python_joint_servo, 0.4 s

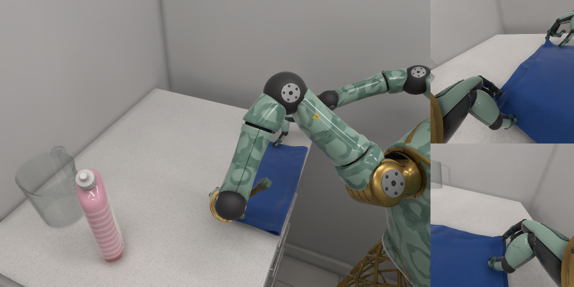R joints 100 -8 60 66 90 15 -110, 447 184 27, -17 52 -84, 90 43 9, 25, tips 13 14 104, 13 66 105, 6 36 61. L joints 139 29 -74 119 -96 72 70, 242 388 28, 6 -46 -89, -93 -35 12, 25, tips 13 -13 104, 12 -66 104, 6 -37 62. Torso joints 683. Camera -196 599 632, 72 -27 -64, -36 -93 -1
right.servo_j([1.743, -0.143, 1.042, 1.152, 1.576, 0.269, -1.916])
right.gripper.move(0.025)
right.move_thumb(0.013, 0.014, 0.104)
right.move_index(0.013, 0.066, 0.105)
right.move_middle(0.006, 0.036, 0.061)
left.servo_j([2.429, 0.501, -1.294, 2.080, -1.678, 1.250, 1.223])
left.gripper.move(0.025)
left.move_thumb(0.013, -0.013, 0.104)
left.move_index(0.012, -0.066, 0.104)
left.move_middle(0.006, -0.037, 0.062)
torso.move(0.683)

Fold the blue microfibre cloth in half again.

right.gripper.move(0.022)
right.move_thumb(0.013, 0.015, 0.104)
right.move_index(0.013, 0.064, 0.105)
right.move_middle(0.006, 0.036, 0.063)
left.gripper.move(0.022)
left.move_thumb(0.013, -0.015, 0.105)
left.move_index(0.013, -0.063, 0.106)
